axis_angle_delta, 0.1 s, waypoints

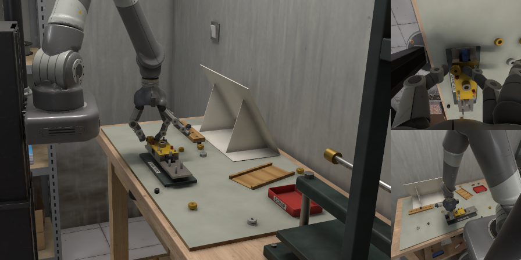R 357 208 104, 0 0 -100, 100 -1 0, 31, tips 0 -28 176, 30 125 157, 0 26 178, -30 125 157. Base. Camera 54 -1498 707, 25 91 -32, 97 -25 3

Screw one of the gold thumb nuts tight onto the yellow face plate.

position: 0.0 0.0 0.0; rotation: 0.01 -0.03 -1.00 0.8; gripper: 3.1; thumb: 0.0 0.0 0.0; index: 0.0 0.0 0.0; middle: 0.0 0.0 0.0; ring: 0.0 0.0 0.0
